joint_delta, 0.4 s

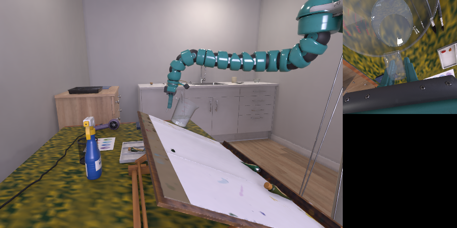R joints 67 30 -24 3 -2 -30 -1, 705 -549 175, 14 -8 -99, 32 95 -3, 22. Torso joints 666. Camera 935 609 388, -20 -96 -22, -98 20 -1

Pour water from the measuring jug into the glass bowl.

R467491492507439502714480 T512
